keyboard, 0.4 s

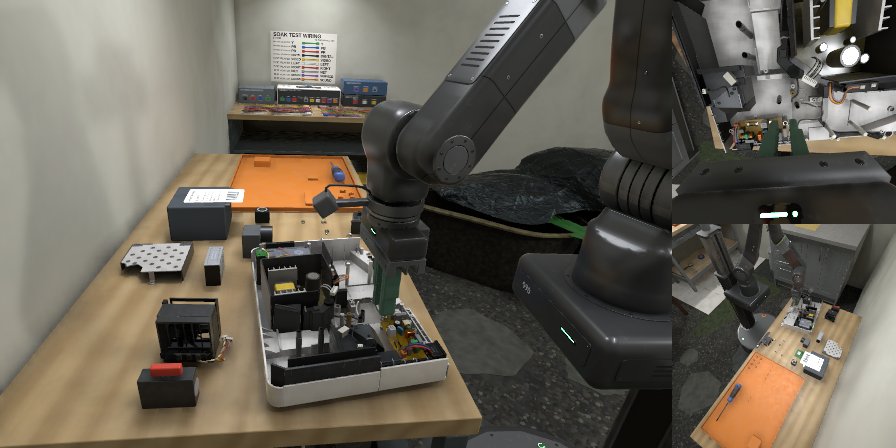R 81 318 460, 0 100 0, -24 0 97, 15. Camera 379, 2 41 91, 100 -5 0

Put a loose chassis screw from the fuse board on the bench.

> f1 w2
